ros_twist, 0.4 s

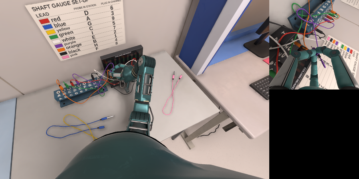R 606 16 1009, 51 80 -32, 22 24 95, 3, tips 0 -3 148, 12 7 151, -11 7 152. Base. Camera 100 -15 1558, 55 -11 -83, -20 -98 0

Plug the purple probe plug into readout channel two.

twist: {linear: {x: 0.108, y: -0.043, z: -0.018}, angular: {x: -0.77, y: 0.16, z: 0.61}}
gripper: {position: 0.000}
thumb: {thumb_x: 0.000, thumb_y: 0.000, thumb_z: 0.000}
index: {index_x: 0.000, index_y: 0.000, index_z: 0.000}
middle: {middle_x: 0.000, middle_y: 0.000, middle_z: 0.000}
cmd_vel: {linear: {x: 0.000, y: 0.000}, angular: {z: 0.000}}
